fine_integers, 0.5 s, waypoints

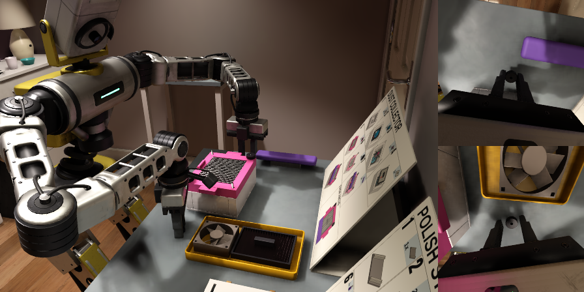R 338 -120 815, 0 0 -100, 36 -93 0, 36. L 403 208 843, 0 0 -100, 100 -5 0, 23. Base. Camera 710 -734 1351, -35 83 -43, 93 36 -6
33804,-11975,81498,30860,5721,-76,3574,40285,20812,84304,-22745,-21646,12,2315,0,0,0

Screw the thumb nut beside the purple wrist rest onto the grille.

33806,-11984,81500,30860,5718,-75,3574,39252,20022,91367,-23927,-20259,-7,1829,-11,-1,1
